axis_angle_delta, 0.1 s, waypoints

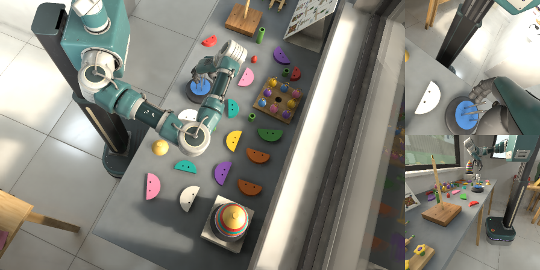R 402 1 1013, 13 -4 -99, -93 33 -14, 65, tips 15 7 125, 24 87 126, 7 87 125, -10 40 67, -21 39 60. Base. Camera 384 -652 2061, 1 38 -93, 100 6 4

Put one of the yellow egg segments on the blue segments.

position: 5.0 -5.7 -4.3; rotation: 0.31 0.95 0.01 4.7; thumb: 0.0 0.0 0.0; index: 0.0 0.0 0.0; ring: 0.0 0.0 0.0; little: 0.0 0.0 0.0
base: 0.0 0.0 0.0
